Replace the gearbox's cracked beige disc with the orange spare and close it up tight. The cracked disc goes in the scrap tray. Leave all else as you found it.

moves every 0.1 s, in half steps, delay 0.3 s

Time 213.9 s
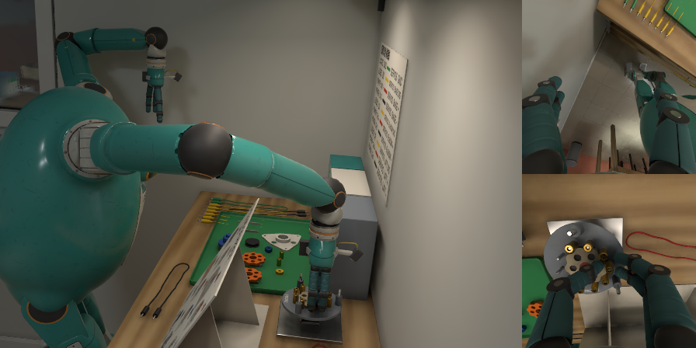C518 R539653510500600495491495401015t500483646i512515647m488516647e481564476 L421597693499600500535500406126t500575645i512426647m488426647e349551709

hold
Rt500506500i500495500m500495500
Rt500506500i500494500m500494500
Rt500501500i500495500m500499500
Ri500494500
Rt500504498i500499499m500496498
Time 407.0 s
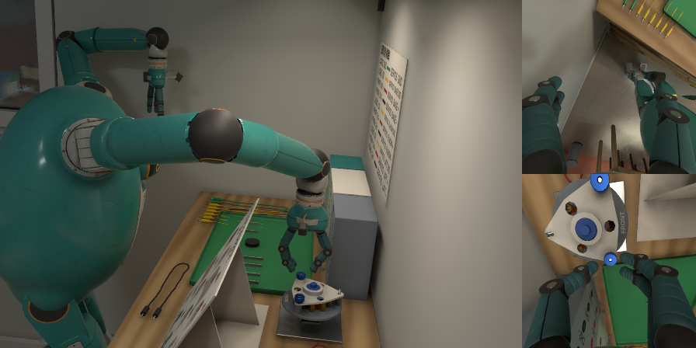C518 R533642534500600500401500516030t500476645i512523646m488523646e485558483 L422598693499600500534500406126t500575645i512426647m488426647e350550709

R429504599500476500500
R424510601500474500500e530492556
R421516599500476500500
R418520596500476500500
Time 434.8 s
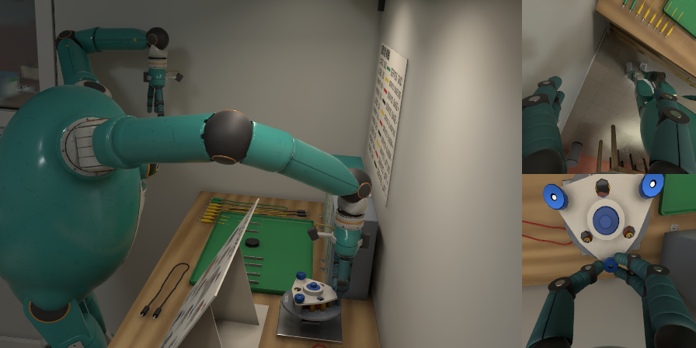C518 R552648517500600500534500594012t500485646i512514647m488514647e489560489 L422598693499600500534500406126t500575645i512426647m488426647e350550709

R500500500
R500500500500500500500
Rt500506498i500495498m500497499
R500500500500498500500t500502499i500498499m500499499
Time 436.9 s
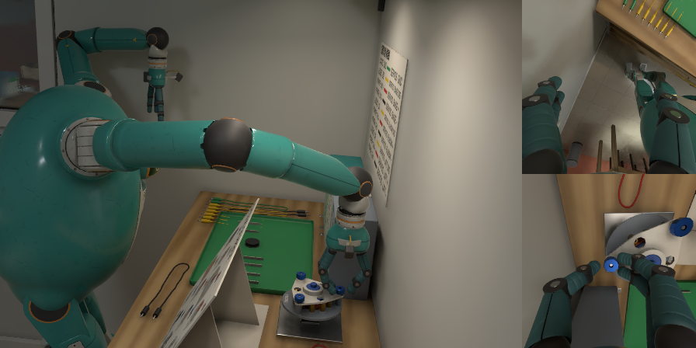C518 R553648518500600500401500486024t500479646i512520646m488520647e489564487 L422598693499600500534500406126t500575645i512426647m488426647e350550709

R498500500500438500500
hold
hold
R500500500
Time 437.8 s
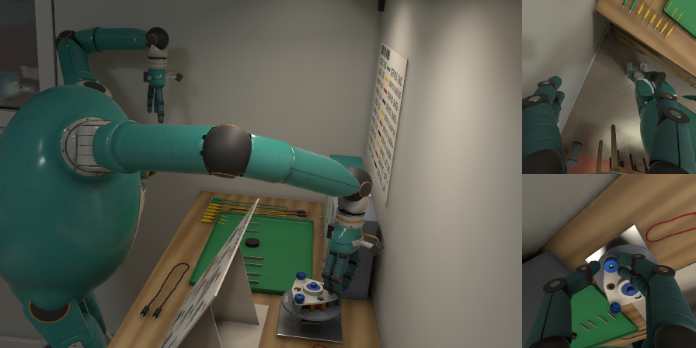C518 R553648518500600500438500422020t500481646i512518646m488518647e489566486 L422598693499600500534500406126t500575645i512426647m488426647e350550709

R502500500500548500500t500505498i500497499m500496499
R502500500500584500500t500509496i500494498m500494498
R501500498500600500500t500511494i500492496m500491496
R501500498500604500500t500511495i500492497
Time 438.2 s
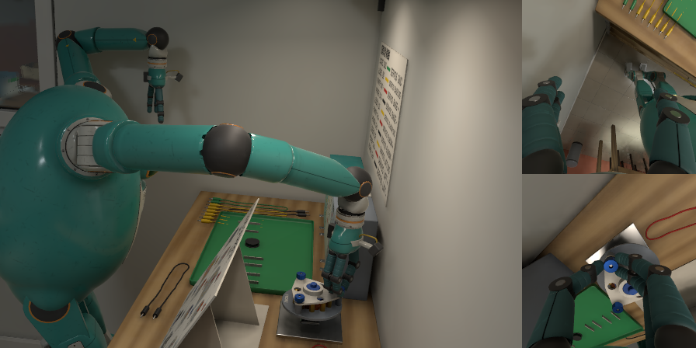C518 R553648518500600500429500429015t500484646i512517647m488516647e489565487 L422598693499600500534500406126t500575645i512426647m488426647e350550709

R501500498500606500500t500511496i500491497m500491497
R500498498500604500500e501490504
R500498498500604500500
R500500498500604500500
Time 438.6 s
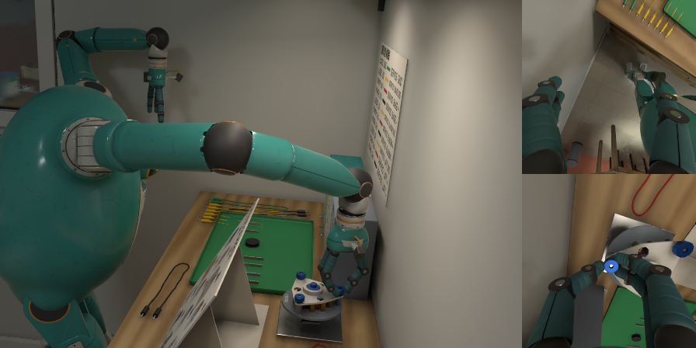C518 R553648518500600500400500496012t500486645i512516646m488515646e489565487 L422598693499600500534500406126t500575645i512426647m488426647e350550709

R500500498500604500500
R498500500500604500500e501488506
R498500500500606500500
R498500500500604502500
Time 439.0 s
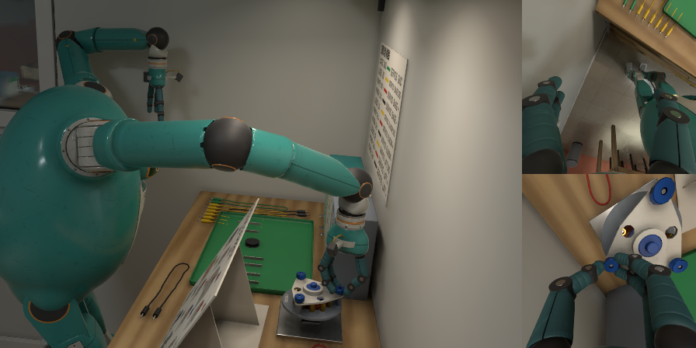C518 R553648517500600500426500568012t500486645i512516646m488514646e489563487 L422597693499600500534500406126t500575645i512426647m488426647e350550709

R498500500500604502500
R498500500500604500500
R499500502500604500500
R499500502500598500500e502490508
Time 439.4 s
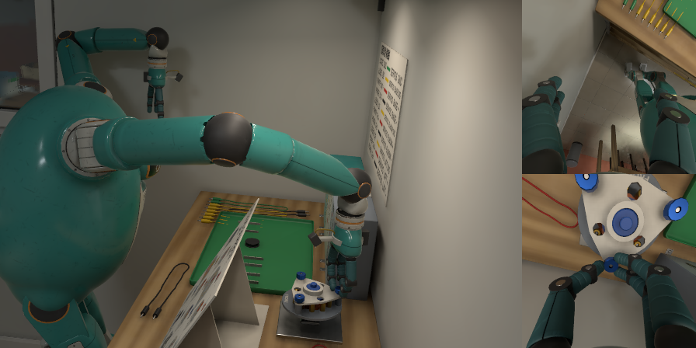C518 R552648517500600500496500600012t500486646i512515646m488514646e489561488 L422597693499600500534500406126t500575645i512426647m488426647e350550709

R500500502500560500500
R500500502500522500500
hold
hold
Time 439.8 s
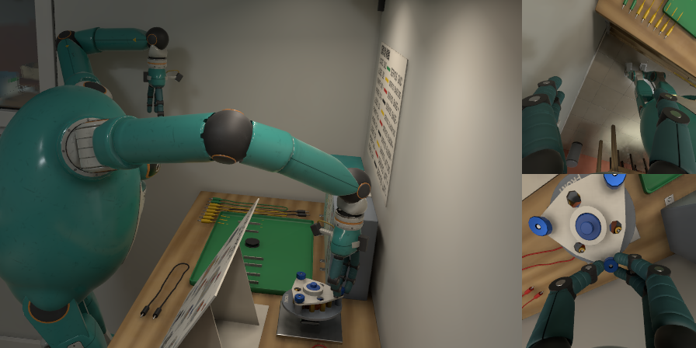C518 R552648517500600500563500577012t500486646i512515646m488514646e489559489 L422597693499600500534500406126t500575645i512426647m488426647e350550709

R500500502500496500500t500509496i500494498m500495498
R502500501500486500500t500503499i500498499m500498499
R502500501500450500500t500499500i500501500m500501500
R502500500500412500500t500498500i500502500m500502500
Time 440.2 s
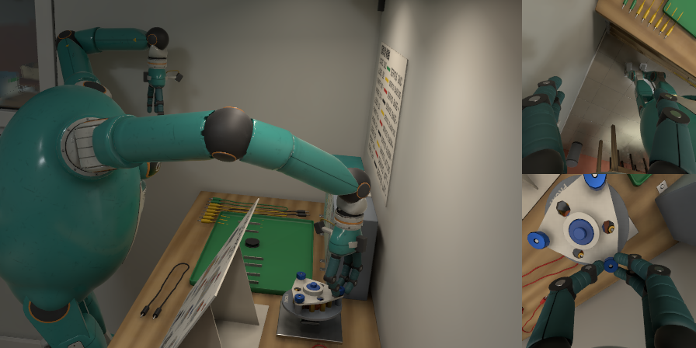C518 R552648517500600500567500575012t500485646i512515646m488514646e489559489 L422598693499600500534500406126t500575645i512426647m488426647e350550709

R502500500500396500500t500497500i500504500m500504500
R502500500500394500500t500497500i500505500m500505500
R502500500500396500500t500495499e500504498
R502500500500396500500t500497499i500501500
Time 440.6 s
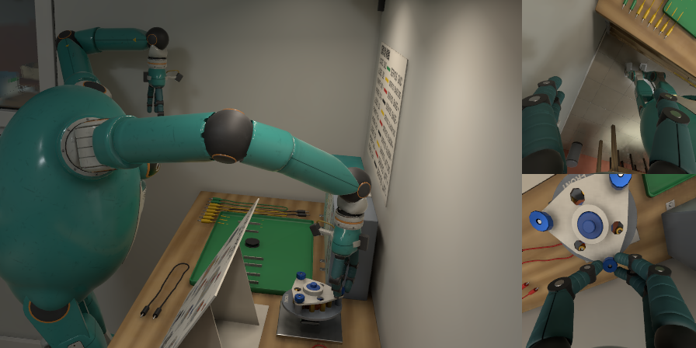C518 R552648517500600500527500596016t500483646i512516646m488515646e489561488 L422598693499600500534500406126t500575645i512426647m488426647e350550709

R503500503500394500500
R502500501500394500500
R502500501500394500500
R500500500500396500500e500504498
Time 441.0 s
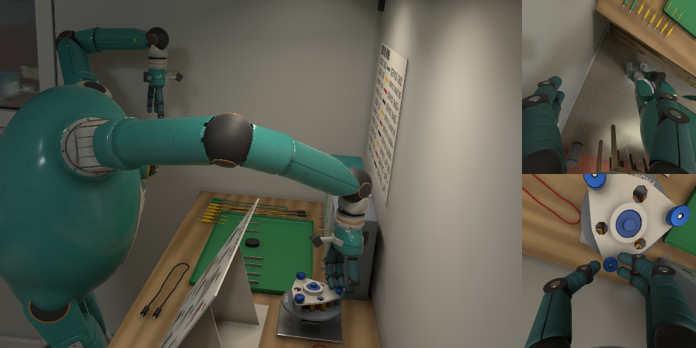C518 R553648517500600500451500587024t500478645i512520646m488519646e489562488 L422598693499600500534500406126t500575645i512426647m488426647e350550709

R499500502500396500500
R501500504502394500500
R500500502502394500500
R498500500500396498500e497502495
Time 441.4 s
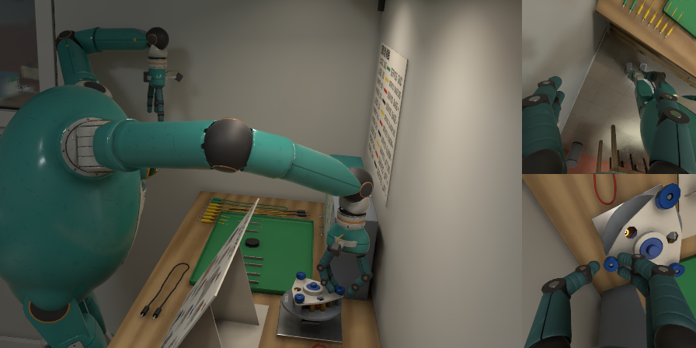C518 R553648518500600500403500526024t500478645i512520646m488520646e490564487 L422597693499600500534500406126t500575645i512426647m488426647e350550709

R498500500500396498500
R499500502500402500500
R498500500500438500500
R500500500500478500500
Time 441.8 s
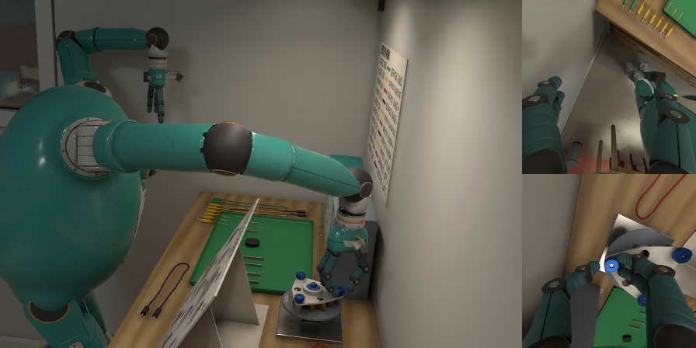C518 R553648518500600500414500449024t500478645i512520646m488520646e489565486 L422598693499600500534500406126t500575645i512426647m488426647e350550709

hold
hold
R500500500500504500500t500504500i500496500m500496500
R500500498500508500500t500510500m500495500
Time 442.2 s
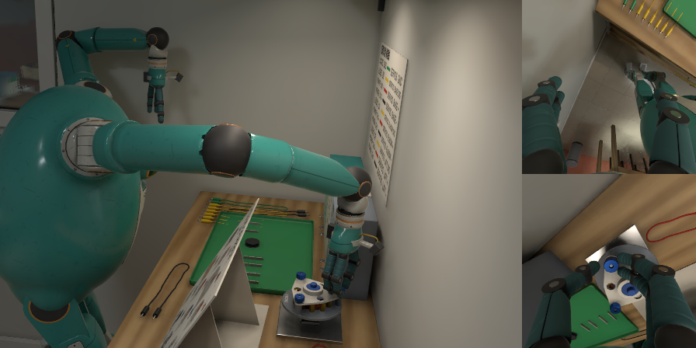C518 R553648518500600500438500421024t500478645i512520646m488520646e489566486 L422598693499600500534500406126t500575645i512426647m488426647e350550709

R500500498500508500500i500496500
R500500500500514500500t500505500i500495500m500495500
R500500500500548500500t500501500i500500501m500499500
R502502500500584500500t500505498i500497499m500496499e501490506
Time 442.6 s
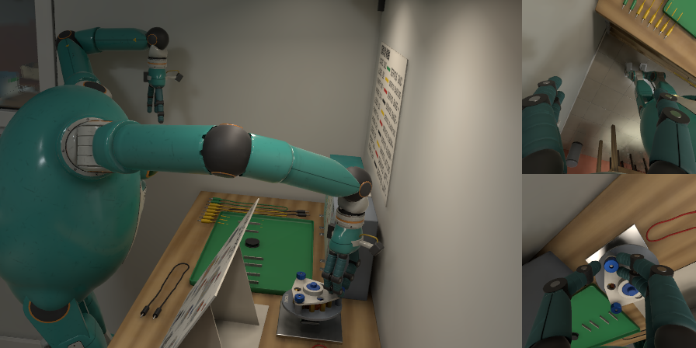C518 R553648518500600500436500424016t500484645i512517646m488517647e489566486 L422598693499600500534500406126t500575645i512426647m488426647e350550709

R502502500500600500500t500509496i500495497m500494497
R501500498500604500500t500511495i500492496m500492496
R501500498500604500500m500492497
R500498498500606500500
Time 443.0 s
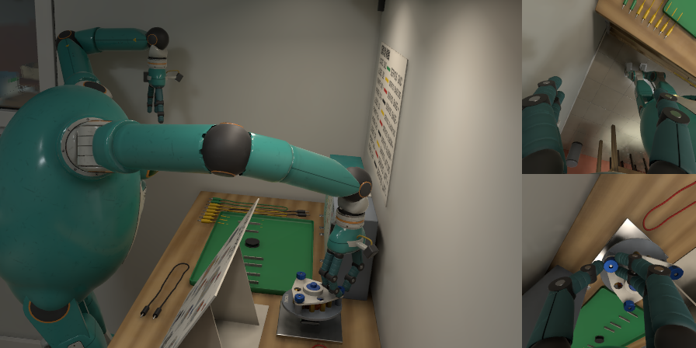C518 R553648518500600500409500458013t500485646i512516647m488516647e489564487 L422598693499600500534500406126t500575645i512426647m488426647e350550709

R500498498500606500500i500493498
R500498500500604500500e501490506
R500498500500604500500
R498498500500604500500
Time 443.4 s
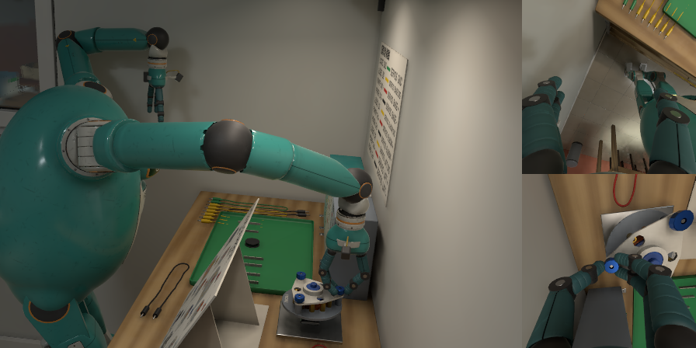C518 R553648518500600500406500535012t500486645i512515646m488515646e489564487 L422598693499600500534500406126t500575645i512426647m488426647e350550709

R498498500500604500500
R498498500502604500500e501488506
R498498500502604500500
R499498502500604502500
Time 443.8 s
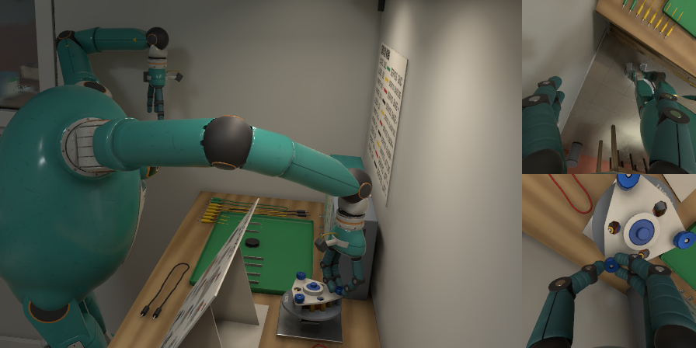C518 R553648517500600500458500591012t500486645i512515646m488515646e489562488 L422597693499600500534500406126t500575645i512426647m488426647e350550709

R500500502500604502500
R500498502500598500500
R500498502500562500500
R502498501500522500500
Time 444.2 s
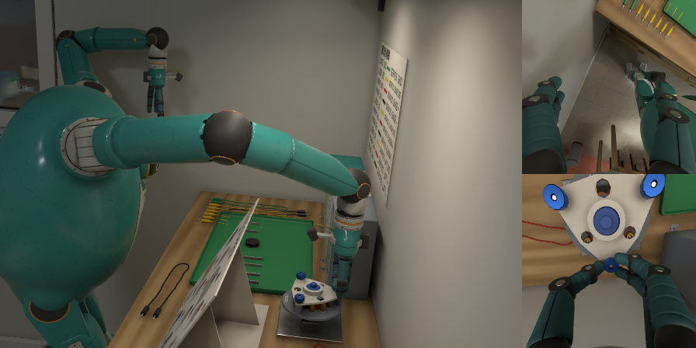C518 R552648517500600500534500594012t500486645i512515646m488515646e489560489 L422598693499600500534500406126t500575645i512426647m488426647e350550709

hold
hold
R500500500500500500500
hold
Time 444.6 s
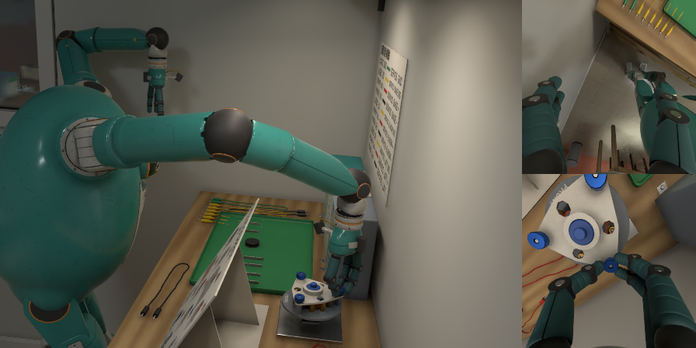C518 R552648517500600500567500574012t500486645i512515646m488514646e489560489 L422598693499600500534500406126t500575645i512426647m488426647e350550709

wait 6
R502500500500496500500t500507497i500495498m500495498
R502498500500486500500t500502499i500499499m500499499
R502498500500450498500t500499500i500501500m500501500
R504498499500414498500t500498500i500502500m500503500
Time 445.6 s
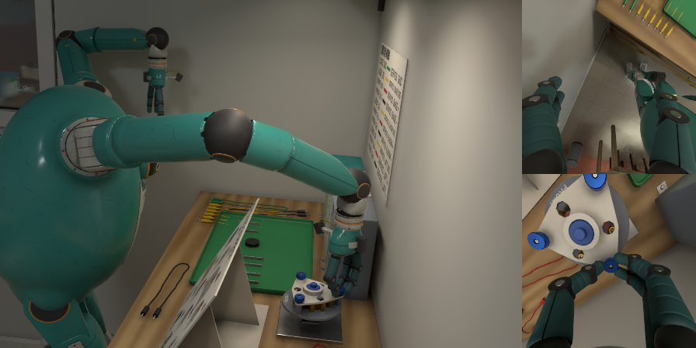C518 R552648517500600500566500575012t500486645i512515646m488515646e489560489 L422598693499600500534500406126t500575645i512426647m488426647e350550709

R504500499500398500500t500497500i500503500m500504500
R502500500500396500500t500497500i500503500m500504500
R500500500500396500500
R502500501500396500500t500498500i500501500e500504500
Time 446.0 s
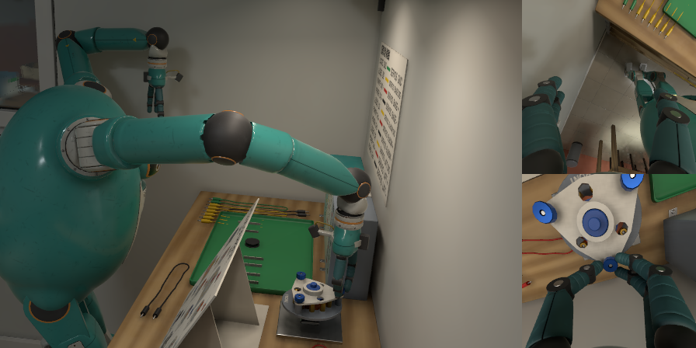C518 R553648517500600500517500598017t500483645i512518646m488517646e489561488 L422598693499600500534500406126t500575645i512426647m488426647e350550709

R502502501500394500500t500498500
R502500501500394500500
R500500502500394500500
R500500502500396500500
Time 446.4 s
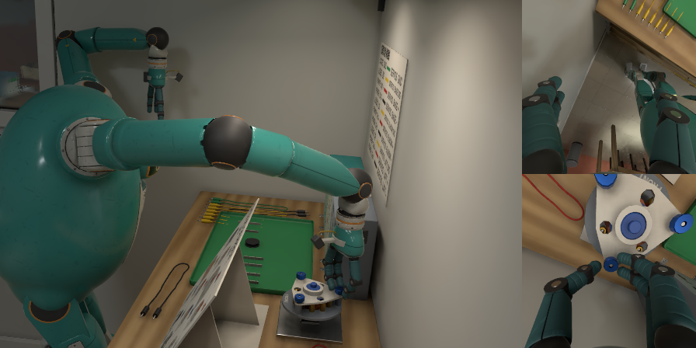C518 R553648517500600500442500582022t500480646i512519646m488519646e489563488 L422597693499600500534500406126t500575645i512426647m488426647e350550709

R500500502500396498500i500501500e500502498
R500500502500394498500
R499498502500394500500
R498500500500396500500
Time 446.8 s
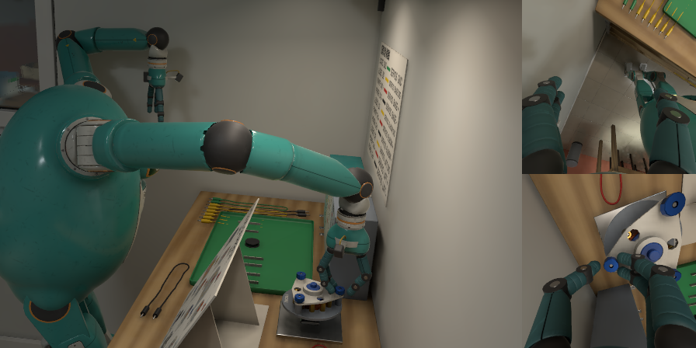C518 R553648518500600500401500516023t500479646i512519646m488519646e489564487 L422598693499600500534500406126t500575645i512426647m488426647e350550709

R498500500500396500500
R498500500500402500500e500500498
R500500502500438500500m500501500
hold
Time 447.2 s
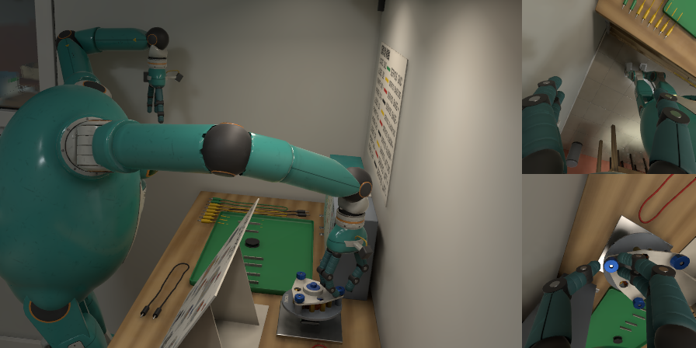C518 R553648518500600500419500441024t500479646i512520646m488519646e489566486 L422598693499600500534500406126t500575645i512426647m488426647e350550709

R500498500
R500500500500500500500
R500500500
Rt500504500i500496500m500497500
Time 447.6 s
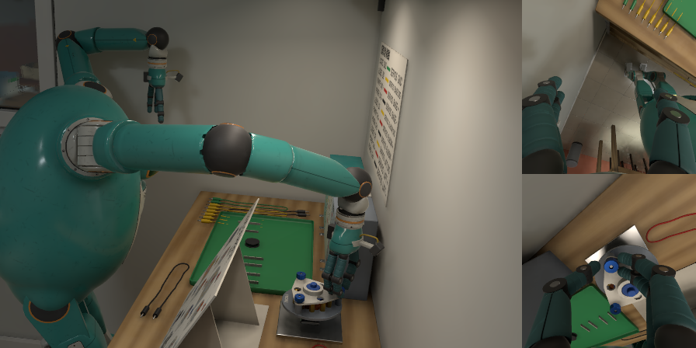C518 R553648518500600500438500421024t500479646i512520646m488520646e489566486 L422597693499600500534500406126t500575645i512426647m488426647e350550709

R498500500500504500500t500505500i500490500m500490500
R498500499500506500500t500505500i500495500
R500500498500508500500t500505500i500495500m500496500
R502500500502516500500t500501500i500499500
R502500501500548500500t500505498i500496499m500497499
R502500500500584500500t500509496i500493497m500492497
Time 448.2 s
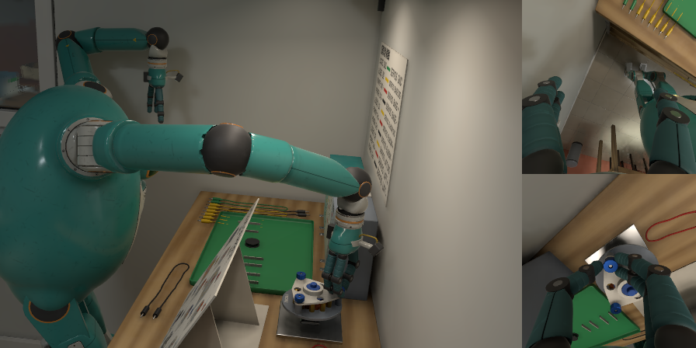C518 R552648518500600500436500423015t500483646i512515647m488514647e489566486 L422598693499600500534500406126t500575645i512426647m488426647e350550709

R502500500500600500500t500511495i500491496m500490496
R501500498500604500500t500509497i500492497m500491497
R501500498500604500500t500509496i500492497e501490506
R501500498500604500500m500491497
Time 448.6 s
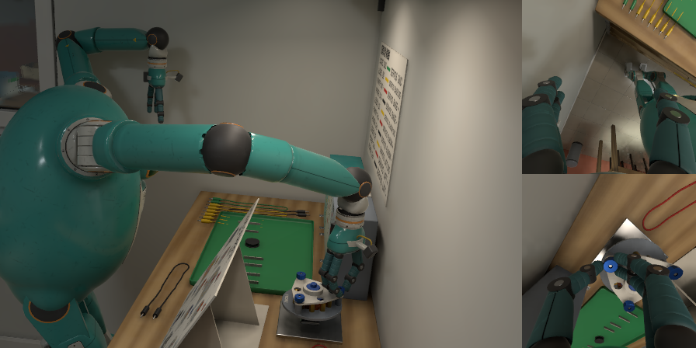C518 R553648518500600500409500459013t500485645i512514647m488515647e489565486 L422598693499600500534500406126t500575645i512426647m488426647e350550709

R501500498500604500500
R500500498500604500500
R500500498500604500500
R500500498500606500500e501490506
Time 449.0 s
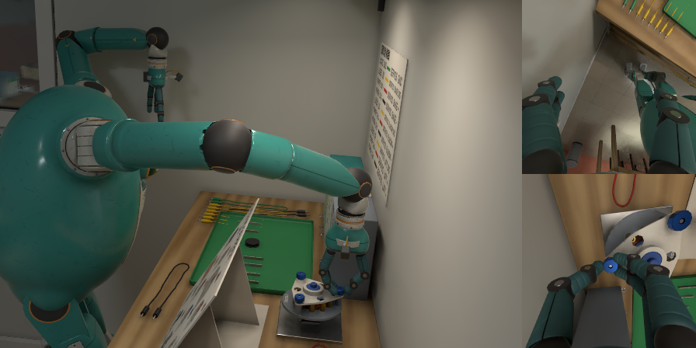C518 R553648518500600500406500535012t500485645i512514646m488514647e489564487 L422598693499600500534500406126t500575645i512426647m488426647e350550709

R500500498500604502500
R500500498500604500500
R498500499500606500500
R498500499500606500500
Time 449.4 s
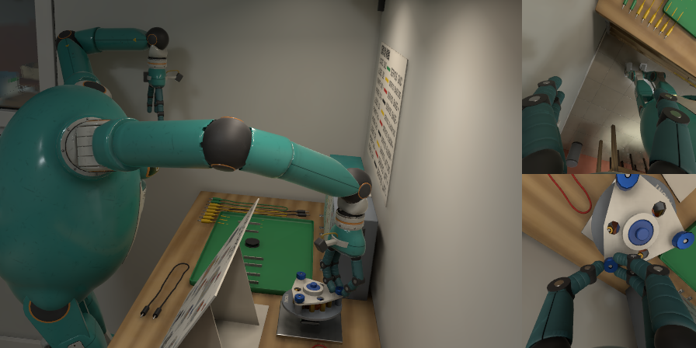C518 R553648517500600500458500591012t500485645i512514646m488514647e489562488 L422597693499600500534500406126t500575645i512426647m488426647e350550709

R498500500500604502500e502488508
R498500500500596502500
R500500500500560500500
R500500500500522500500t500508497i500493498m500493497
